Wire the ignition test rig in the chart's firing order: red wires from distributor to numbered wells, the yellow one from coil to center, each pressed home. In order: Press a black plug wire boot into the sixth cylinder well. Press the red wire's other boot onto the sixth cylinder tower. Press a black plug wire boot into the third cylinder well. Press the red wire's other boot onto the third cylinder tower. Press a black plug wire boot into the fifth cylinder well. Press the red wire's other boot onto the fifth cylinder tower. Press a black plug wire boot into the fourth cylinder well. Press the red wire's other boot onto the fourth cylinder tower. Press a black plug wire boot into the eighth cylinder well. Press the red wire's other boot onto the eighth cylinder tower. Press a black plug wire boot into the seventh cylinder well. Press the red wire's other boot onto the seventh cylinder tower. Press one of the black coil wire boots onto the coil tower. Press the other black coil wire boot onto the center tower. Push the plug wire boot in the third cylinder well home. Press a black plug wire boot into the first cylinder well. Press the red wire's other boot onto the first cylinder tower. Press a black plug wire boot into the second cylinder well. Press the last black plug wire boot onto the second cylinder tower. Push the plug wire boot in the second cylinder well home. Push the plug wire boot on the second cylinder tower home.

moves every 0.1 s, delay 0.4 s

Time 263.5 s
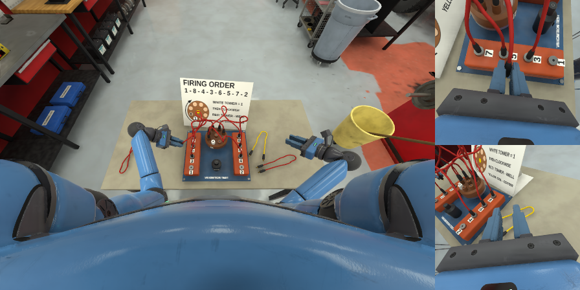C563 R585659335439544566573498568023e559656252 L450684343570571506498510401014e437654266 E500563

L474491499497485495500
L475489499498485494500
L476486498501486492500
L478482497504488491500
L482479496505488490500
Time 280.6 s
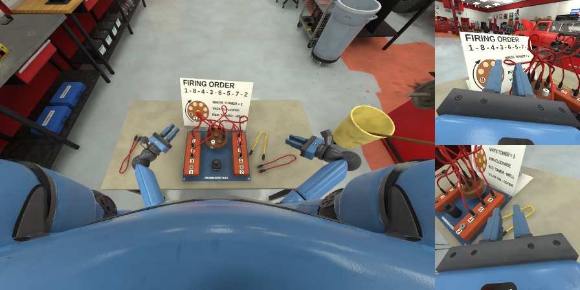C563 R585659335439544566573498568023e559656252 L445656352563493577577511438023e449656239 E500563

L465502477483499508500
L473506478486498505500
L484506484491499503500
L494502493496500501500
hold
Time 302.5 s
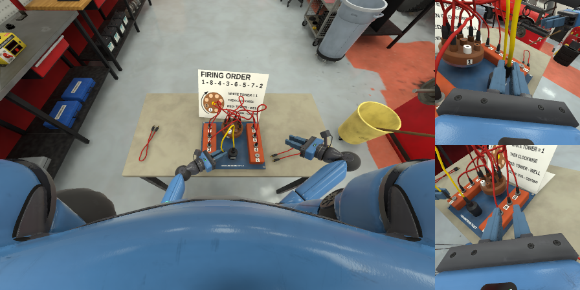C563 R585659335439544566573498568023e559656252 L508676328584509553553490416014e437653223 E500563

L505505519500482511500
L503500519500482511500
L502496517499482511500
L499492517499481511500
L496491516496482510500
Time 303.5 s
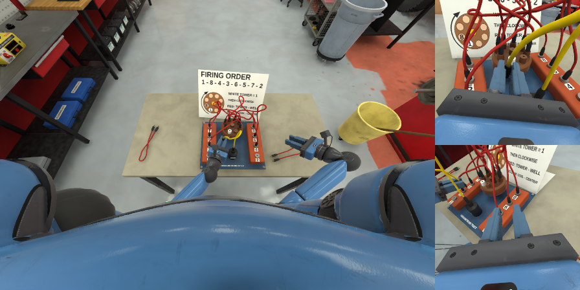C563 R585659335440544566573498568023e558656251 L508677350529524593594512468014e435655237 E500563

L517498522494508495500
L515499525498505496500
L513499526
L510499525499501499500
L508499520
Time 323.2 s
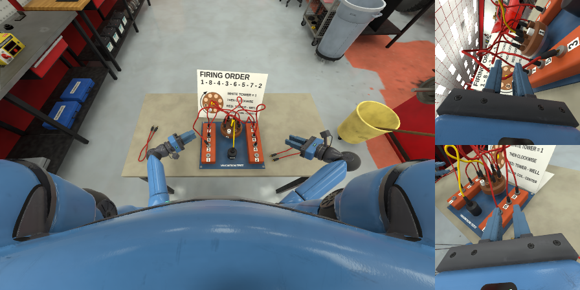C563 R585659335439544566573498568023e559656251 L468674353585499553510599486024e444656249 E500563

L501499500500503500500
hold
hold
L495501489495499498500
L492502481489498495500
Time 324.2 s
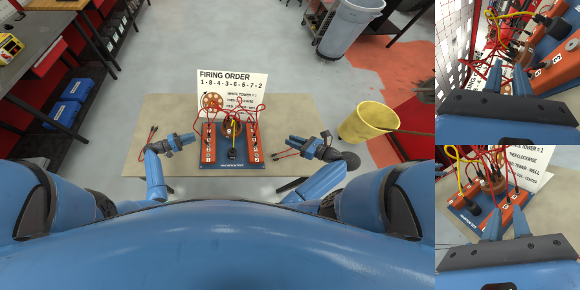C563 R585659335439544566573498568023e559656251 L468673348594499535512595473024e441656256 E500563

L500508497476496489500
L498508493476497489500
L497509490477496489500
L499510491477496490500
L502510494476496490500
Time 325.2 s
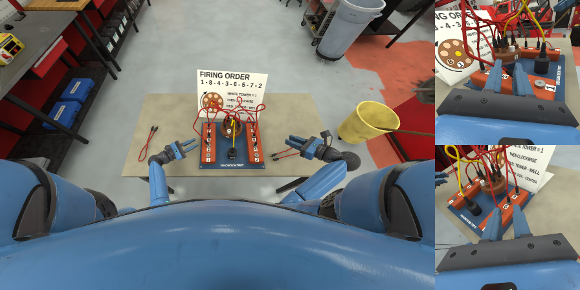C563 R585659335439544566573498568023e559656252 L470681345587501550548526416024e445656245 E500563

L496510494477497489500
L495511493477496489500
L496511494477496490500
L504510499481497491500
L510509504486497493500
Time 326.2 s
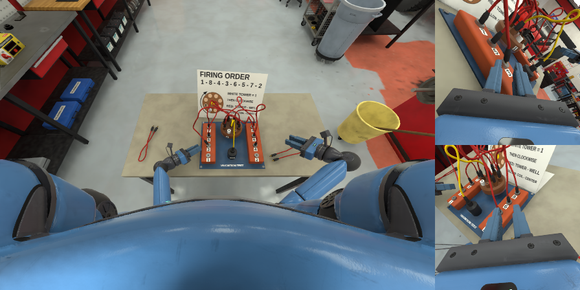C563 R585659335439544566573498568023e559656251 L473693343582512556551442437024e447656239 E500563

L518494520
L517496517
L512501510
L509502507
L507500506500500500500
L505499504
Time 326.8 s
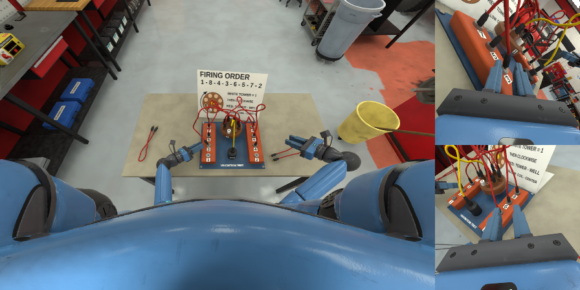C563 R585659335440544566573498568023e559656252 L477691348582512555551441437024e445656242 E500563

L503500502
L502501501
hold
hold
L500499500500500500477
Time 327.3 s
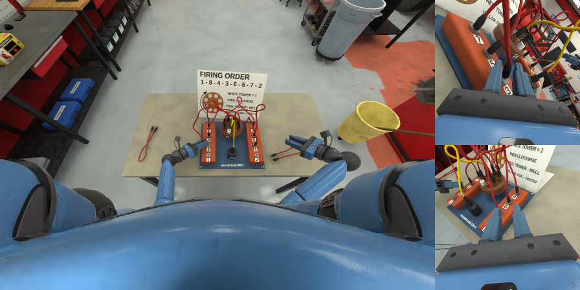C563 R585659335439544566573498568023e559656252 L482692352583512555551441437024e444656246 E500563

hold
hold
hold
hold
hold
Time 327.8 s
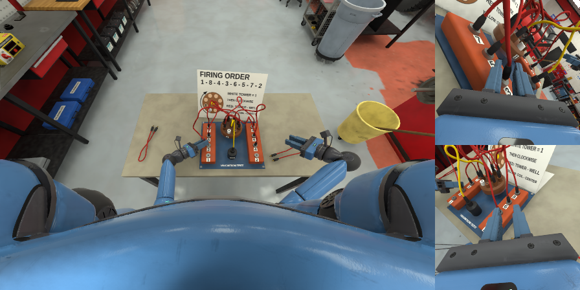C563 R585659335439544566573498568023e559656251 L483692353582512555551441438024e444656246 E500563

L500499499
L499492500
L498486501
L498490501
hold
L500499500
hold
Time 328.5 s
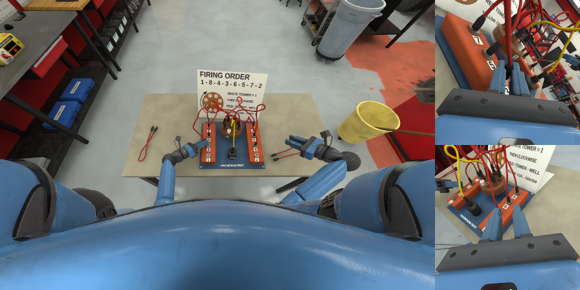C563 R585659335439544566573498568023e559656251 L483690352582512555551441438014e444656245 E500563

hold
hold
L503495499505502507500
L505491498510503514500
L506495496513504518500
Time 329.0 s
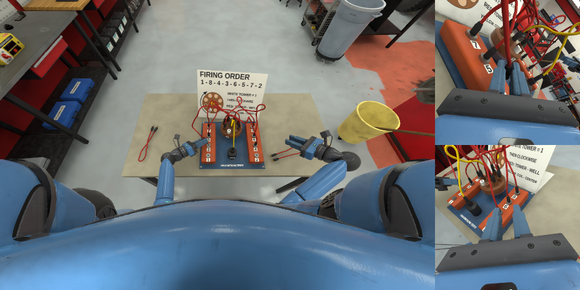C563 R585659335439544566573498568023e559656251 L482688353582512555551441438014e445656245 E500563

L505502493515506521500
L501502491516506523500
L499499491516506522500
L503500497512505517500
L509503502508504512500
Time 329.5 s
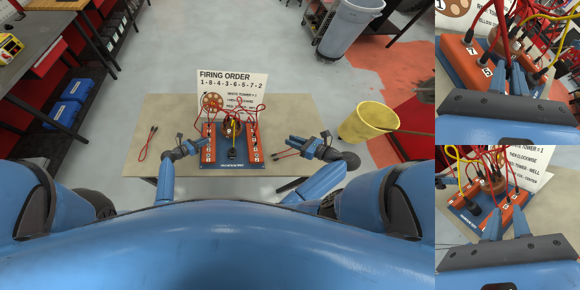C563 R585659335439544566573498568023e559656251 L485686351582522554558464427014e445656242 E500563

L507503503504502506500
L502501502
L500500500500500500500
hold
hold
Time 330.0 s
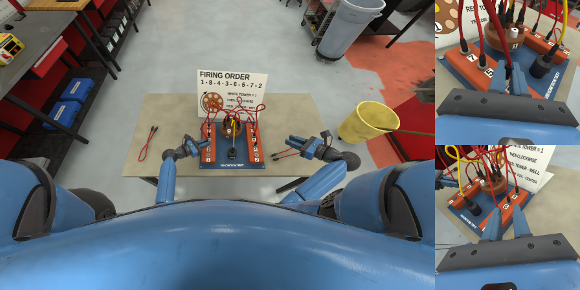C563 R585659335439544566573498568023e559656252 L487687349577535553556501417014e445656239 E500563

hold
L501506501
L502511501
L499508501
L496503500
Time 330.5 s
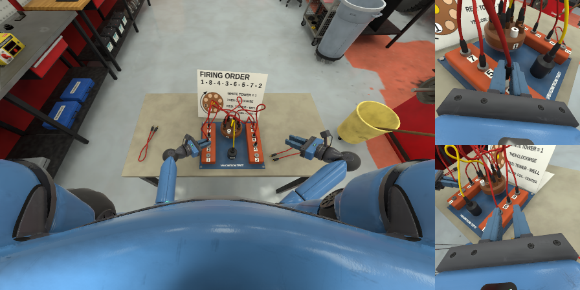C563 R585659335439544566573498568023e559656252 L487687349577536553556501417014e444656239 E500563

L498503498
L501502496
L503501498
L504502501
L502504500
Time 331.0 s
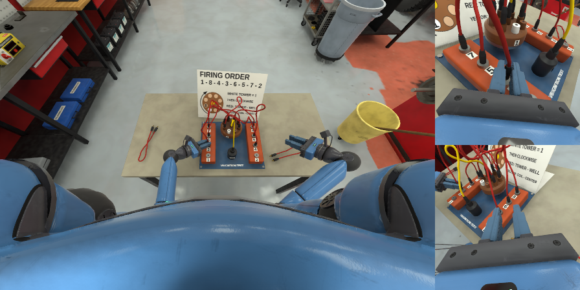C563 R585659335439544566573498568023e558656252 L487690350577535553556501417014e444656240 E500563

L501507499
hold
L501504499
hold
hold
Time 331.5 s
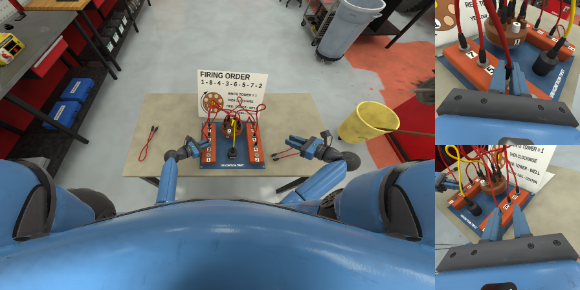C563 R585659335440544566573498568023e559656252 L488691350577535553556502417014e445656241 E500563

L501506499
L501508499
L501510499
L501511499
hold
hold
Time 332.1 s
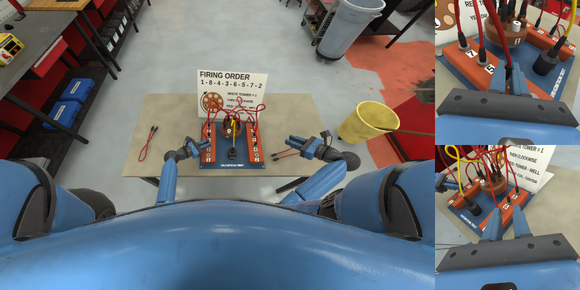C563 R585659335440544566573498568023e559656252 L487692350577535553556502417014e445656241 E500563

hold
L501504499
L501500499
L501499499
L501499499500500500515
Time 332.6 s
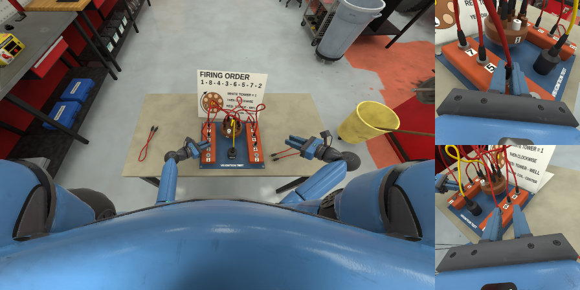C563 R585659335439544566573498568023e559656252 L487693350577534554556502417014e444656241 E500563

L501499499500500500509
hold
hold
hold
hold
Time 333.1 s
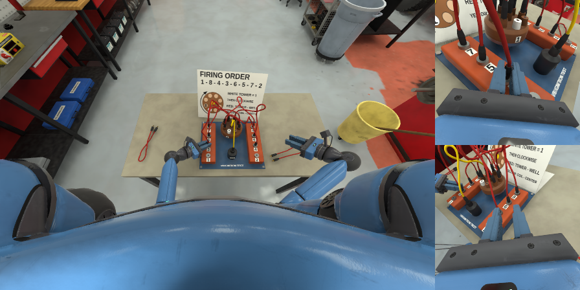C563 R585659335439545566573498568023e559656251 L487693349577536553557502418014e445656240 E500563

L498499499
L491495494
L483491488
L480488486
L483489488
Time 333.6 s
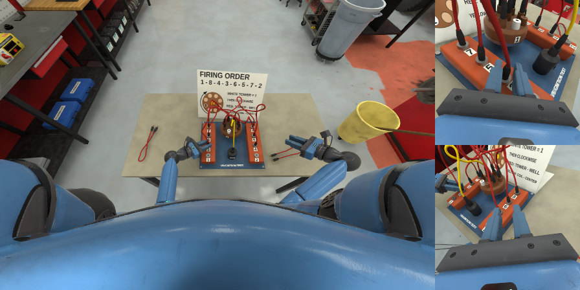C563 R585659335439544566573498568023e558656251 L487693349577536553556501417023e444656240 E500563

L490494493
hold
hold
hold
L491492500503504504500
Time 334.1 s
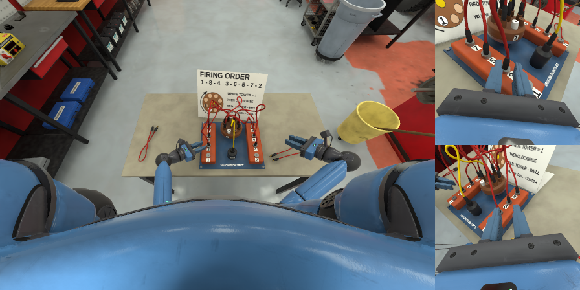C563 R585659335439544566573498568023e559656252 L479688344577536553556501417023e446656235 E500563

L481487500506508508500
L478495505508512512500
L478506511510516515500
L477512514511518516500
L477513515511518516500
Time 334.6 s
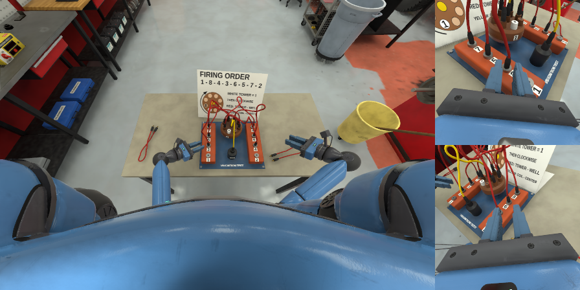C563 R585659335439544566573498568023e558656251 L476686343577537551553506415023e446656235 E500563

L477512514511518515500
L477511514511519515500
L475508513511519515500
L474505513511519515500
L473505513511518515500
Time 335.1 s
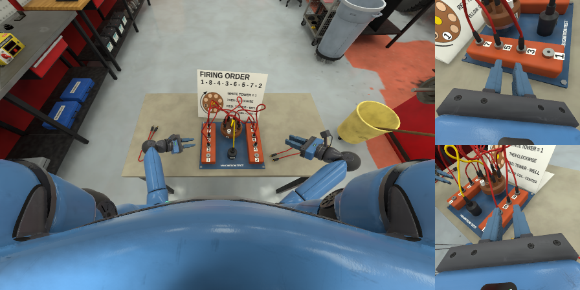C563 R585659335440545566573498568023e559656251 L464690349579550535519535408023e443656251 E500563

L472504513511518516500
L471503513511518516500
L470503513511518516500
L469503512510518516500
L469503513510519516500
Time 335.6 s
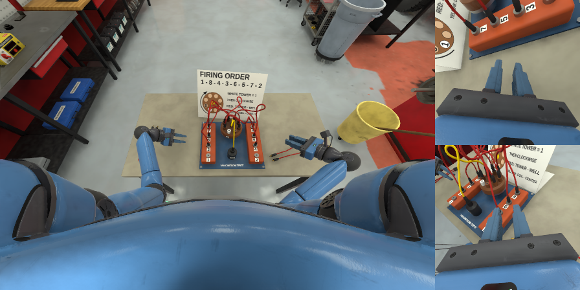C563 R585659335440544566573498568023e559656251 L449694357572566521475553419023e435653270 E500563

L469503514509519516500
L469502514509518516500
L469501515510519516500
L470499515510519515500
L471497514510519515500
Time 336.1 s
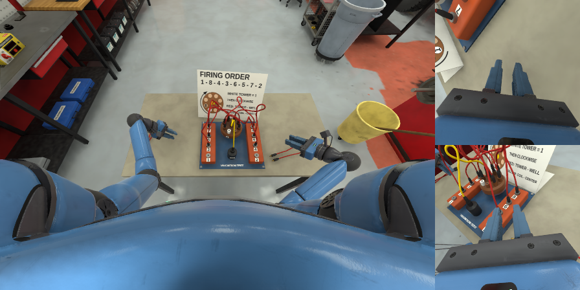C563 R585659335439544566573498568023e559656251 L432696364556582512434553448023e430648283 E500563

L471497514511519515500
L471496515511518515500
L470496515511518516500
L469497515510519516500
L470499515509518516500
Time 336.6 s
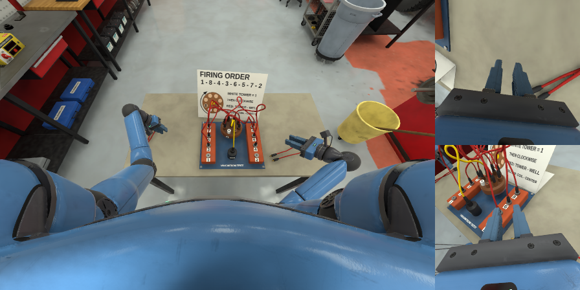C563 R585659335439544566573498568023e559656251 L415696373535593513408536486023e425642292 E500563

L476506514508515514500
L483512511506512511500
L492509507503506506500
L498503502
hold
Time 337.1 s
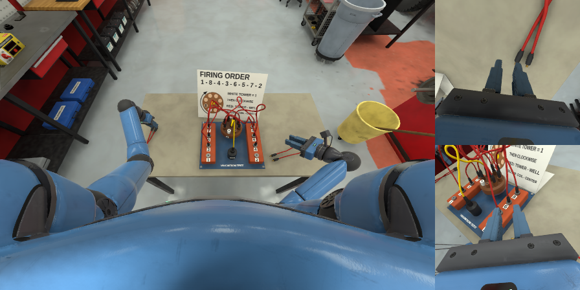C563 R585659335439544566573498568023e559656251 L398695381513596523403507524023e423639296 E500563

L501500499500500500500
L501501500500500500503
L500507499
L499514498
L499517497500500500495
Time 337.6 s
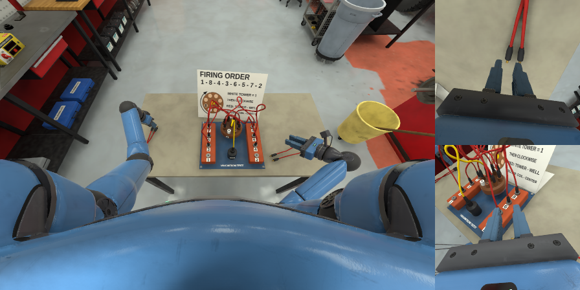C563 R585659335439544566573498568023e559656251 L395698384508596526405499532023e423639297 E500563

L498516497
L499514499
L500512502500500500505
L501510502
L501509502
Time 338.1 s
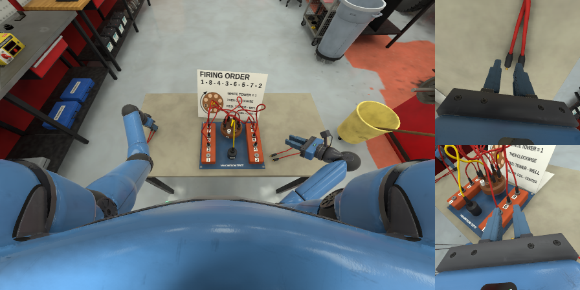C563 R585659335439544566573498568023e559656251 L395705383508596525405499532026e423639297 E500563

L500507502
L500504501
hold
hold
L500500500501500500479
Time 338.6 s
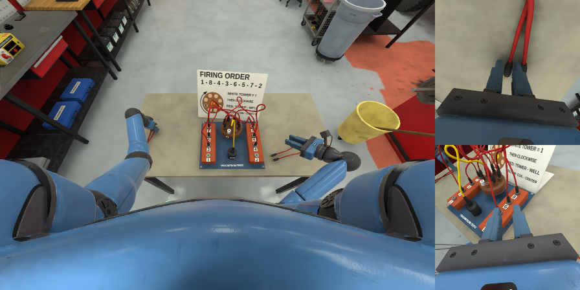C563 R585659335439544566573498568023e559656251 L395711384508596525405500532021e422637298 E500563

hold
L500500500500500500500
hold
hold
hold
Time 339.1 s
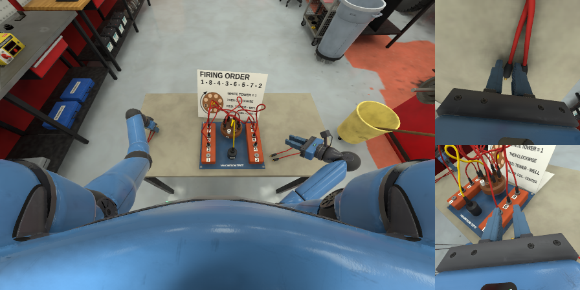C563 R585659335439544566573498568023e559656251 L395712384508596526405499532021e422637299 E500563

L500498500
L500487499
L500473499
L500459499
L501455498
L501470499
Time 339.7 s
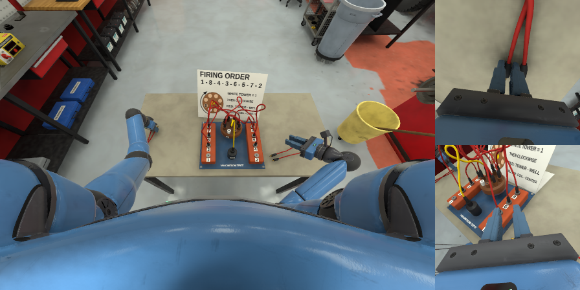C563 R585659335439544566573498568023e559656251 L395711384508596526405499532014e422637299 E500563

hold
L500499501
L500500500
hold
hold
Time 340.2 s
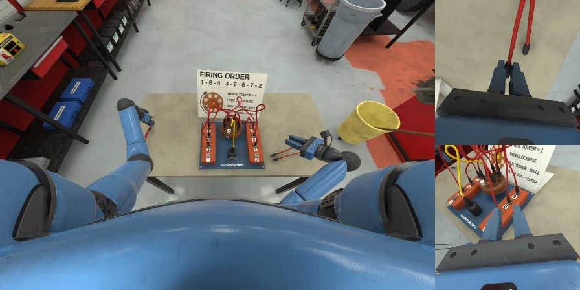C563 R585659335439544566573498568023e558656252 L395693384508596526405499532014e423639296 E500563

hold
hold
hold
hold
hold
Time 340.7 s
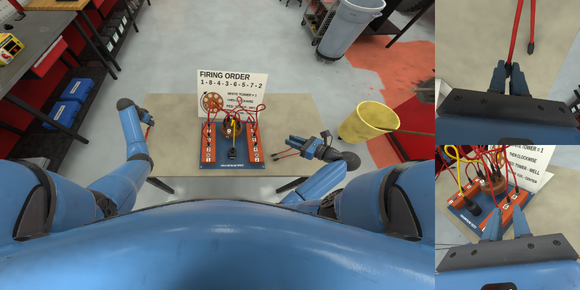C563 R585659335439544566573498568023e559656251 L395693383508596526405499532014e423639296 E500563

hold
hold
hold
hold
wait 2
L510496492497493495500
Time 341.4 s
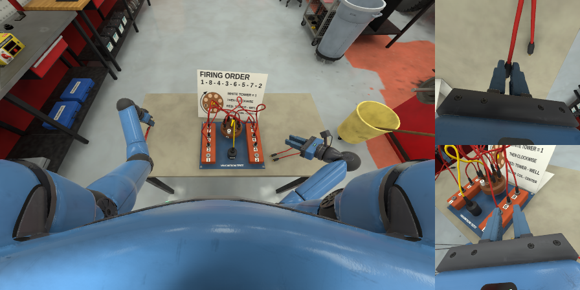C563 R585659335439544566573498568023e559656251 L395693383508596526405499532014e423639296 E500563

L521493484494486490500
L527498479492483487500
L531506477491481485500
L532510477490479485500
L532511478489479486500
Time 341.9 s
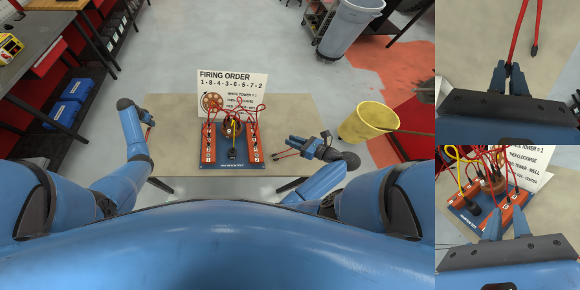C563 R585659335440545566573498568023e559656251 L398692381511596524403505525014e423640295 E500563

L532509478489480485500
L533507479490480485500
L534504481490480485500
L535501482490480485500
L534498484490480485500
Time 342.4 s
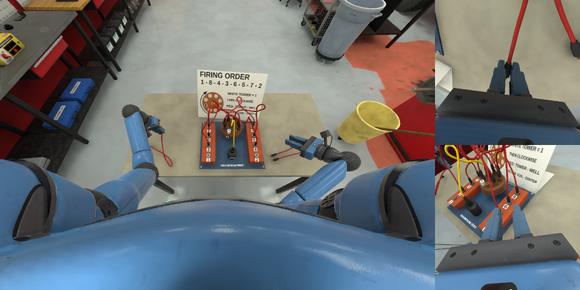C563 R585659335439544566573498568023e559656251 L415696369529595514406531484014e427645289 E500563

L534497484490480484500
L533496485491480484500
L533495486492480483500
L534495487492479483500
L534495487492479484500
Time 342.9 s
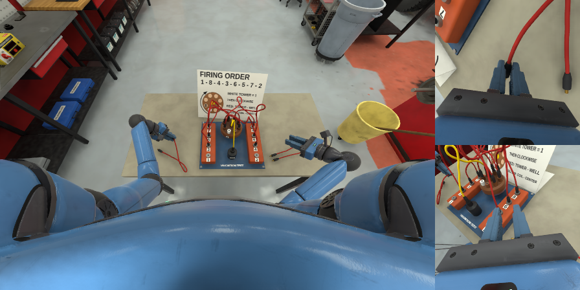C563 R585659335439544566573498568023e559656251 L434697359550586512432548444014e432650279 E500563

L535495486493479483500
L535494485494479483500
L534494484494480482500
L533493482494480482500
L530491481494480481500
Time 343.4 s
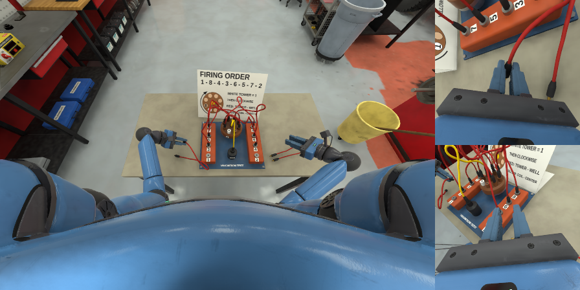C563 R585659335439544566573498568023e559656251 L454694351567570524476551417014e438655264 E500563

L528490480494481480500
L525490480494482480500
L521489480493482480500
L519490481492482480500
L518494484492483481500
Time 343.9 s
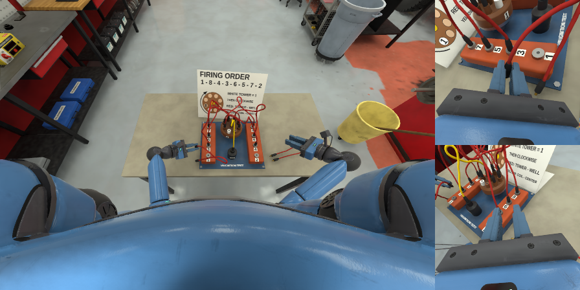C563 R585659335439544566573498568023e559656251 L472690341575549544526540412014e446656241 E500563

L518500492493486484500
L517505499494489488500
L510505501497494493500
hold
hold
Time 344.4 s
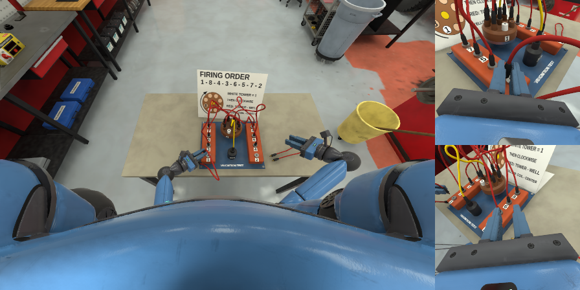C563 R585659335439544566573498568023e558656252 L483686332571530564564510424014e447652218 E500563

hold
hold
hold
hold
hold
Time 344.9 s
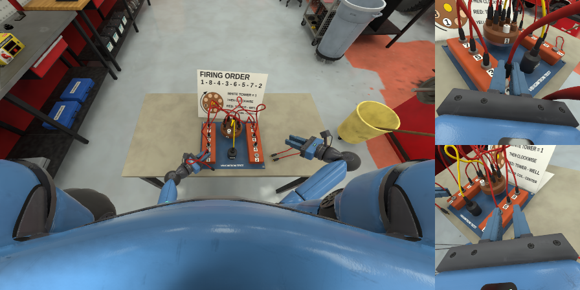C563 R585659335439544566573498568023e559656251 L487687332569527568570501429014e443651215 E500563

hold
hold
hold
hold
L500500500
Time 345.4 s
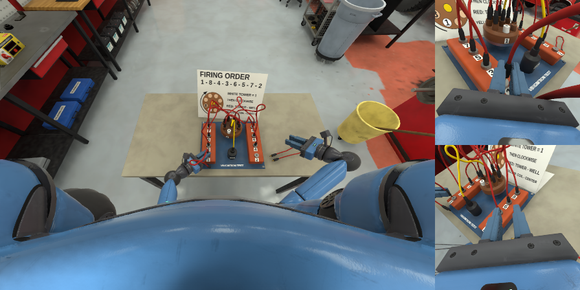C563 R585659335439544566573498568023e559656251 L487687332569527568570501429014e443651216 E500563

hold
hold
hold
hold
hold
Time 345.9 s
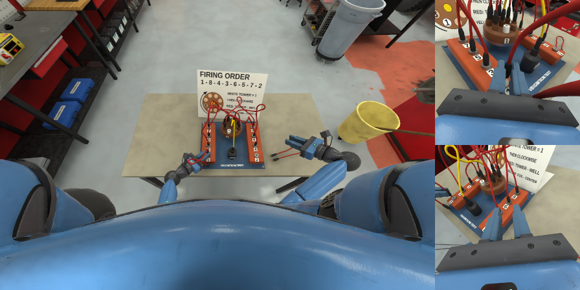C563 R585659335439544566573498568023e559656251 L487687332569527568570502429014e443651216 E500563

L500505501
L500510501
L498508501
L497504500
L499502497
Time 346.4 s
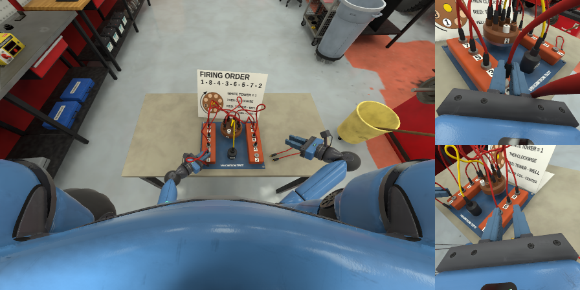C563 R585659335439544566573498568023e559656251 L487688332569527568570502429014e443651216 E500563

L501502496499500501500
L503502499
L503503501
L501505501
L500509500
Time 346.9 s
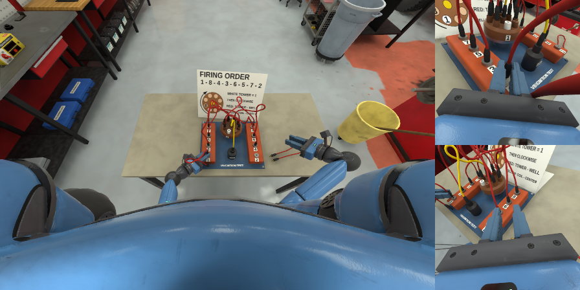C563 R585659335439544566573498568023e558656251 L486690332568526568570502429014e443651217 E500563

L500511499
L500512500
L500512500
hold
hold
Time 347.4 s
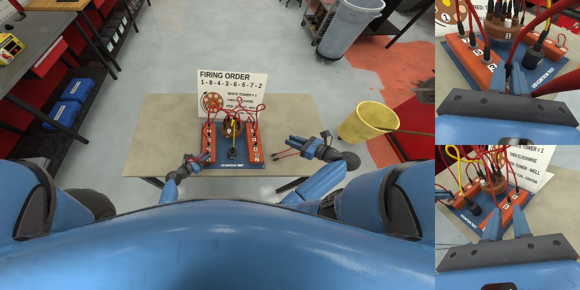C563 R585659335440544566573498568023e559656252 L486692333569526568570502429014e443652218 E500563

hold
hold
hold
hold
hold
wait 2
